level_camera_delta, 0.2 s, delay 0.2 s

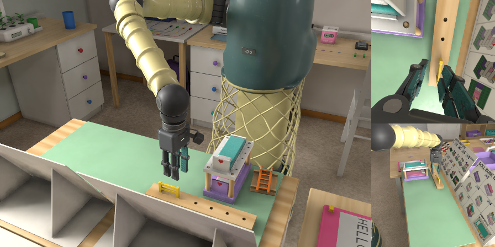R -34 651 805, 1 100 1, -58 1 -81, 32. Camera 774, 0 52 85, 100 1 0

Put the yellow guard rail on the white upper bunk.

R477520491499479501500
